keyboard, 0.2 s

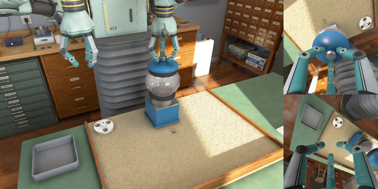R -186 256 594, 0 100 0, 92 0 38, 36, tips 0 -26 147, 22 13 147, -22 13 147. L 71 308 730, 0 100 0, -89 0 -45, 35, tips 0 26 147, 22 -12 147, -22 -12 146. Base. Camera 1393, -2 55 84, 100 3 0

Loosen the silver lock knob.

L> e22 x1
